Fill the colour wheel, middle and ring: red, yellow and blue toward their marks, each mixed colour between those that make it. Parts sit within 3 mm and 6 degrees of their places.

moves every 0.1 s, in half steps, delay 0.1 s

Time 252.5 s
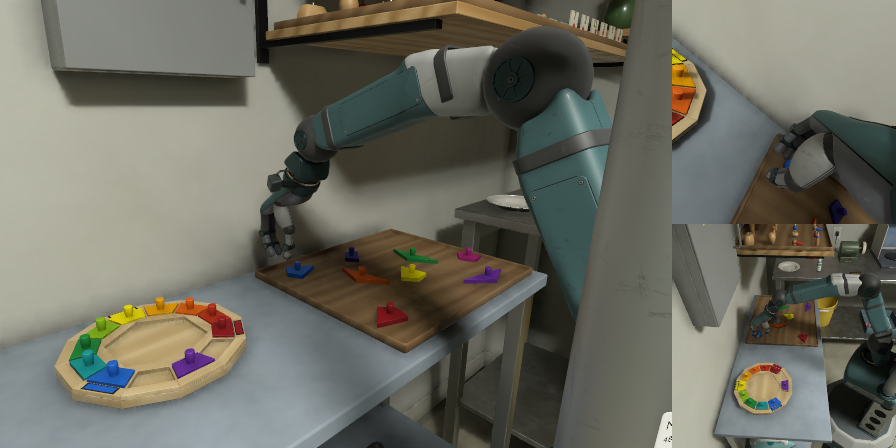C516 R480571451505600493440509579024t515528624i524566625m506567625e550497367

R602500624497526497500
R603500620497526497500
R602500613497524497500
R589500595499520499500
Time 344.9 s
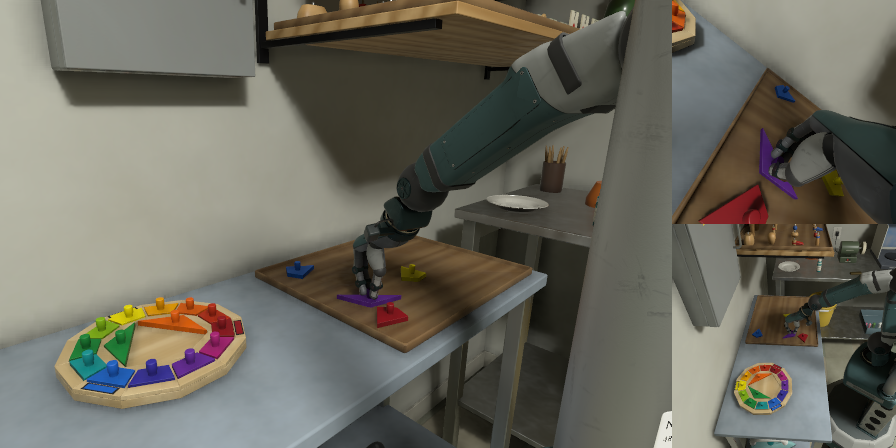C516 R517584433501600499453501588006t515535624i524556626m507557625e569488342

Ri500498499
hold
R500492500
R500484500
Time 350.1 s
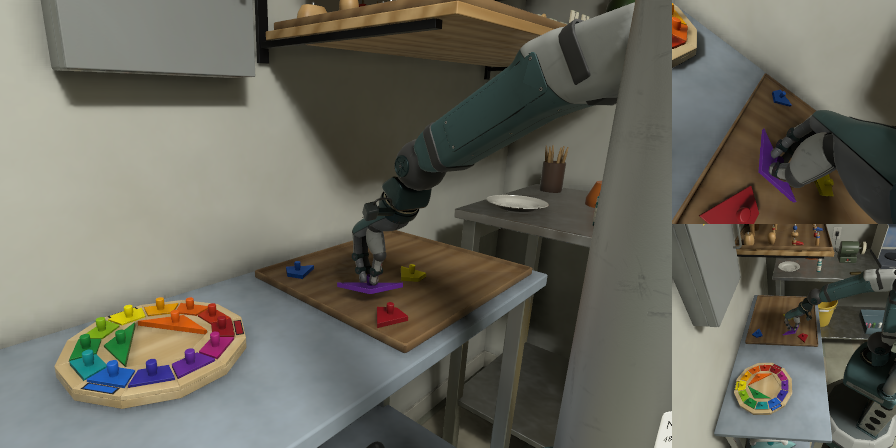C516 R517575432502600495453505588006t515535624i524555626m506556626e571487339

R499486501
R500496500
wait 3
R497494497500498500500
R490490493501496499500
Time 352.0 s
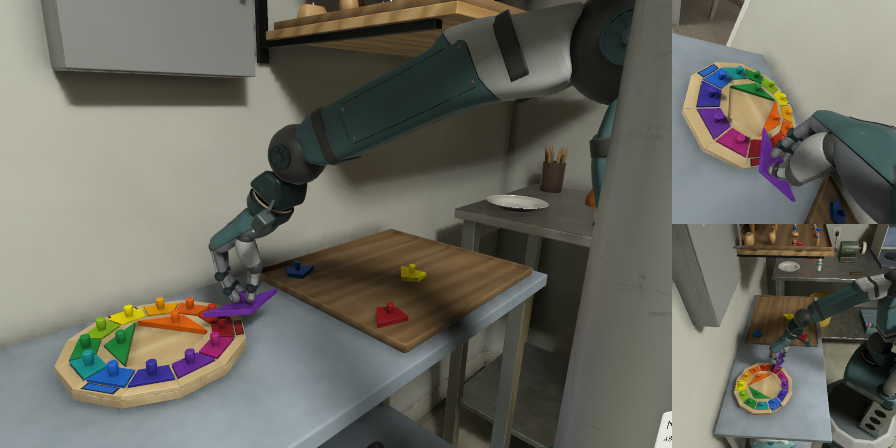C516 R459571398509599507407506537006t515535625i524555626m506556626e554490346

R412520437503476500500
R438528454501484501500
R467526471
R488520484500496503500
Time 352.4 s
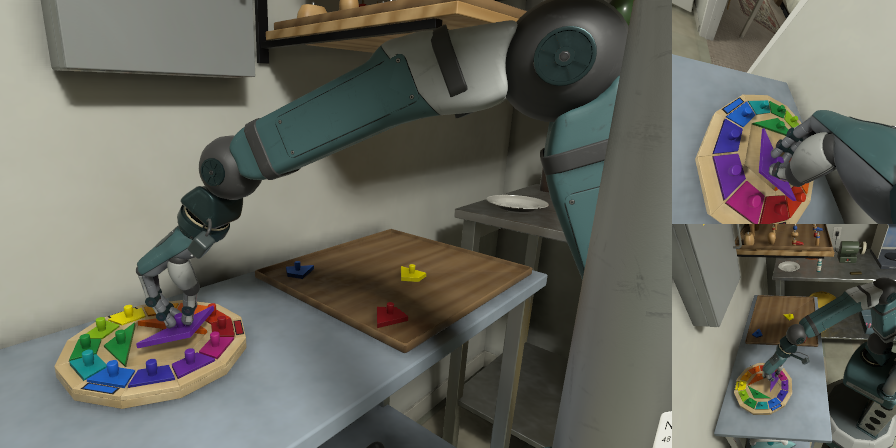C516 R444576388509599511403507522006t515535624i524555626m506556626e545493347

R499510493
hold
R499500499
hold
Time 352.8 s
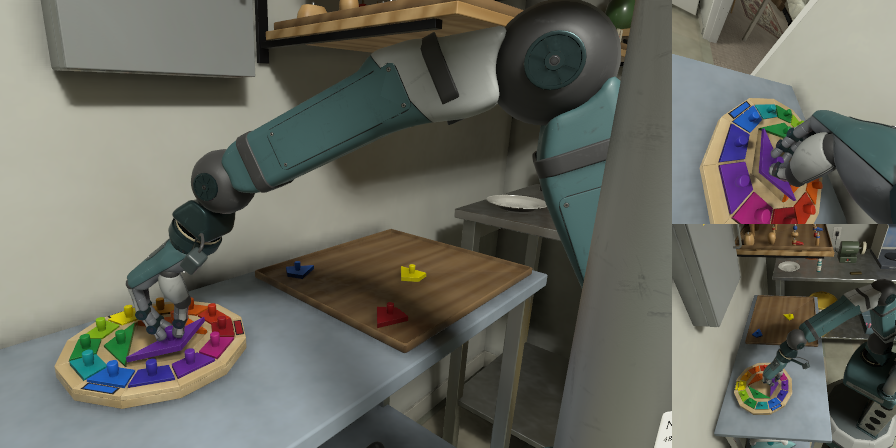C516 R443578386508599511402505521006t515535624i524555626m506556626e544493347

hold
R500502500499502499500
R499506499497502500500
R500514497497502500500
R503518497
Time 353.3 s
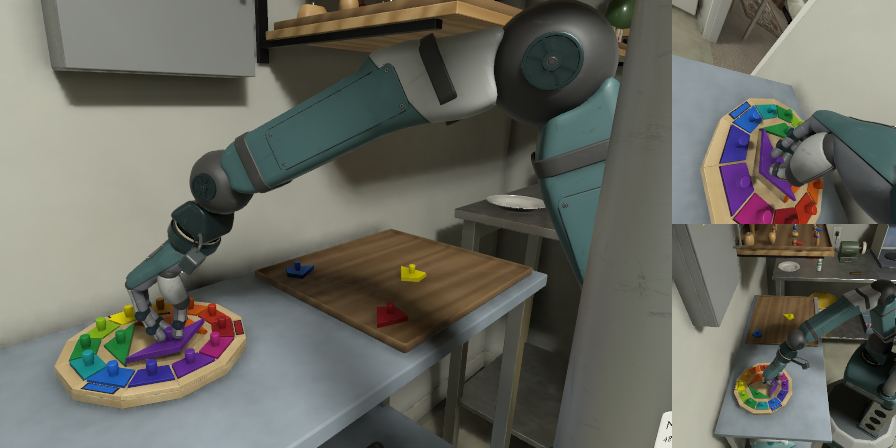C516 R443579386508599510403506522006t515535624i524555626m506556626e544493347

R503514497
R504506496
R504502496
R504500496
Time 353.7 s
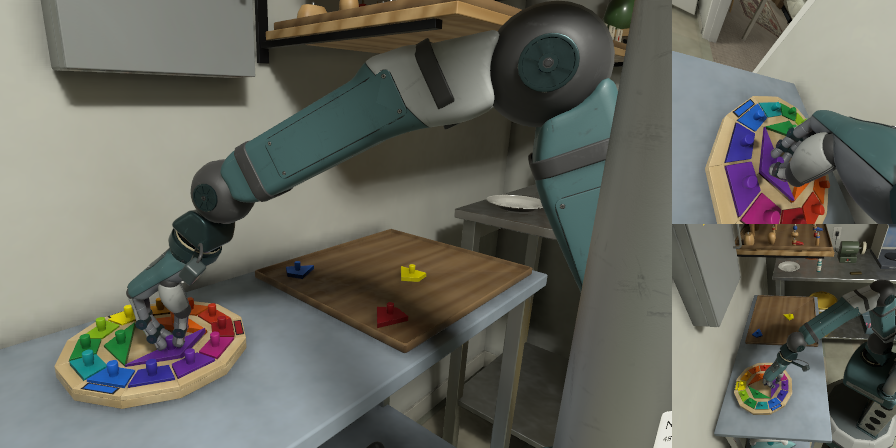C516 R443581386508599509403506523006t515535624i524555626m506556626e544493347

R503502497
R501504499
R500506500
R500506503
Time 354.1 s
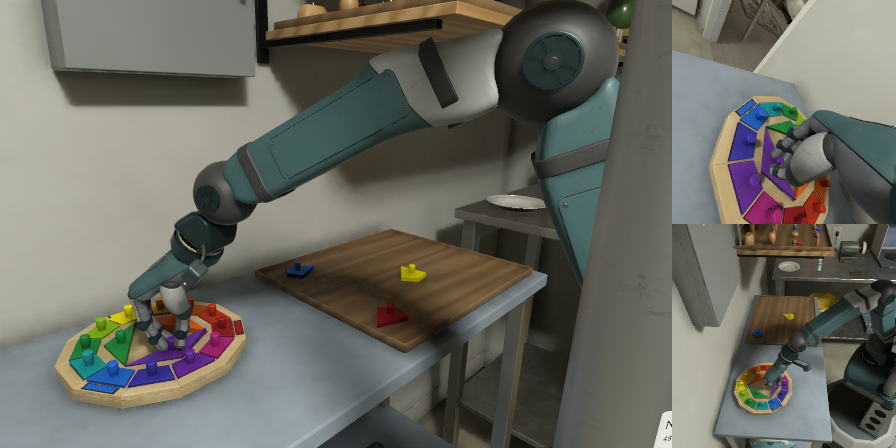C516 R444581385508599509403506523006t514535624i524555626m506556626e544493347

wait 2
R501502499
hold
Rm500498499
Rt500501500i500499500m500499500
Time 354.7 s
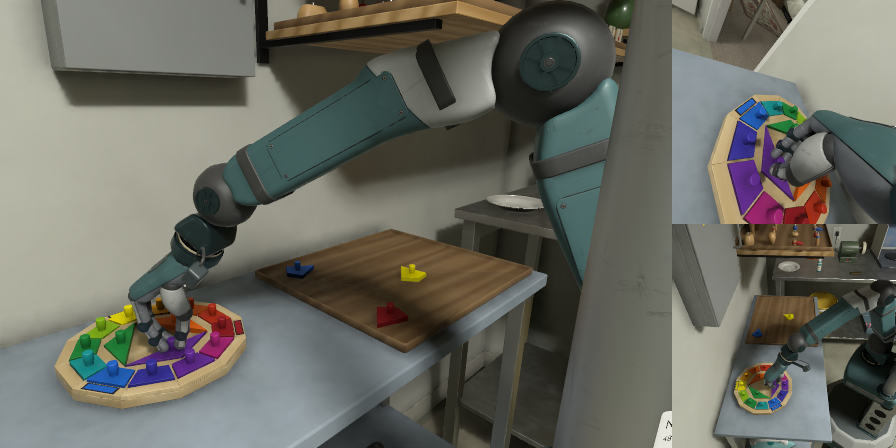C516 R444582386508599509403506523007t514534624i524555626m506557626e544493347

R500500500t500499500i500501500m500501500
Rt500496500i500503500m500503500
Rt500495500i500506500m500505500
Rt501494500i500509500m500507500
Rt501498500
Ri500506500m500502500
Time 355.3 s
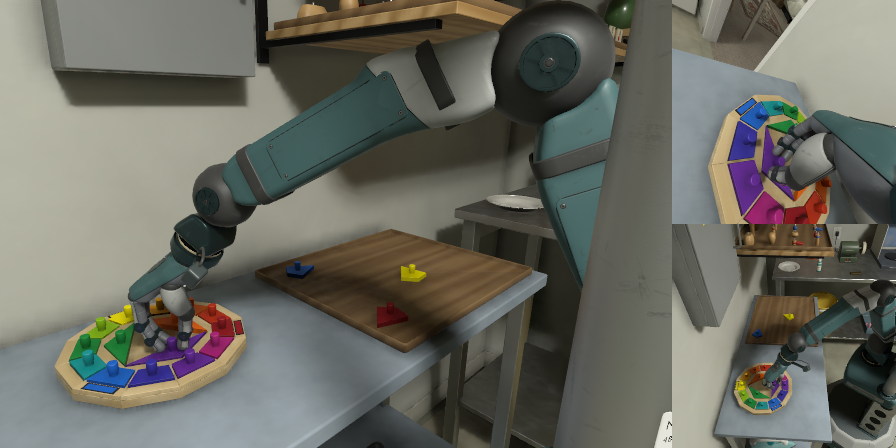C516 R444582385508599509403506523020t515529624i524563625m506564626e544493347

hold
R500498500
R500492500
R501476501500500500500i500499500
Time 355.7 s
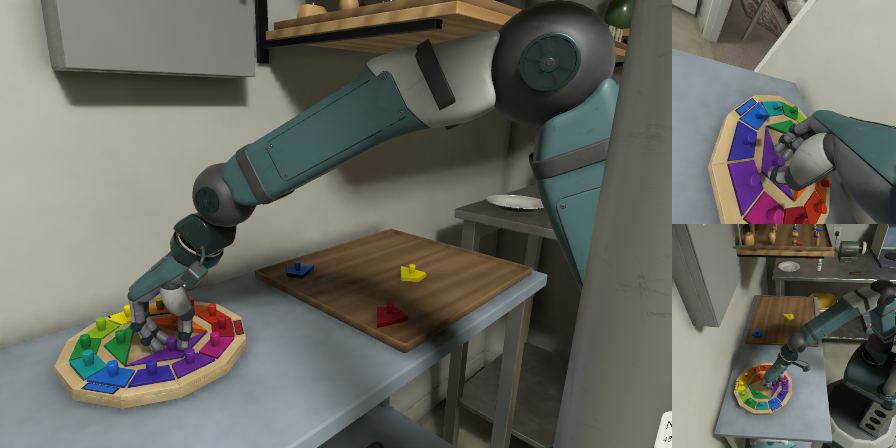C516 R444582385508599509403506523020t515530624i524566625m506564626e544493347

R503458506t500498500i500501500m500502499
R504446513500502500500
R505444517500504500500t500498500i500501500
R504464513
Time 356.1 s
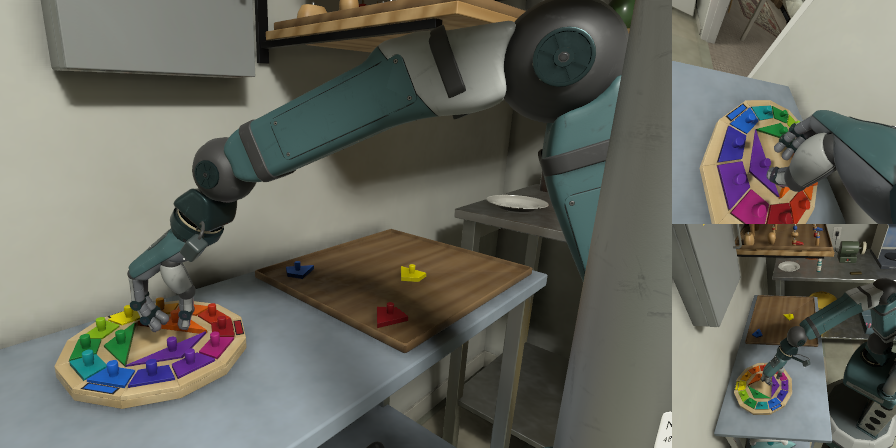C516 R444573387508599509403506523023t515528624i524566625m506566625e546492346

R503486506
hold
hold
R505500514500502500500
R510502531500506500500
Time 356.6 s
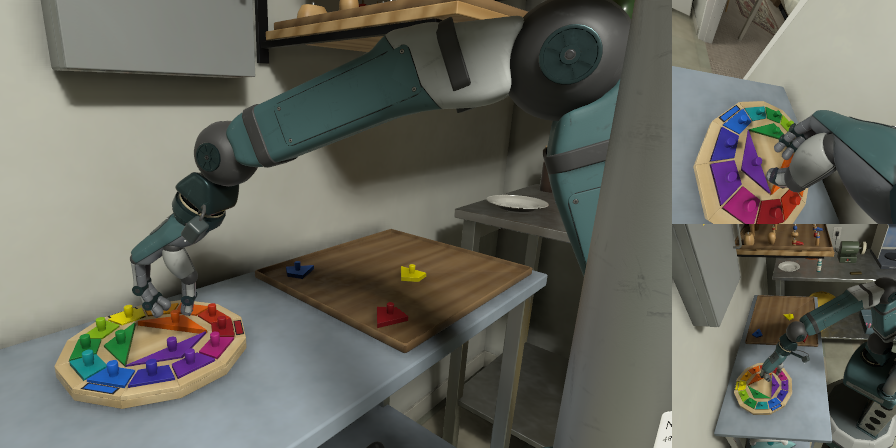C516 R445570388509599509403506524024t515528624i524567625m506566625e547492346

R525502559499512499500
R540502583499518496500
R553504612499524496500
R561504629499528496500
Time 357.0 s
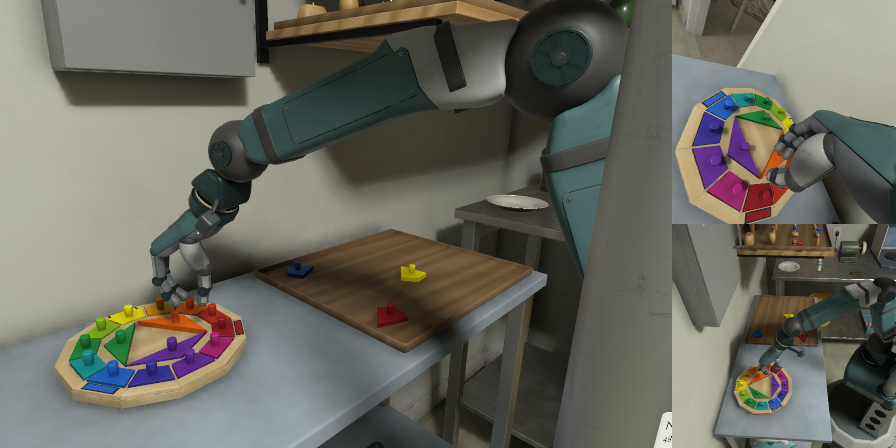C516 R450570401511599508406508534024t515527624i524567625m506566625e547493350

R566500638499528496500
R566496641500526497500
R570496643499526496500
R574498641499526496500
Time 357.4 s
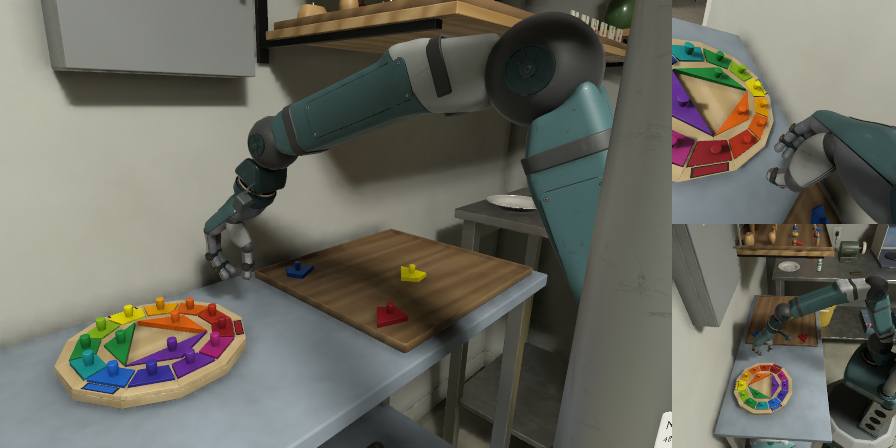C516 R461570424515599504414511549024t515527624i524567625m506566625e547494357

R572500638499524496500
R567502634500522497500
R558504618500520497500
R549506594500516497500
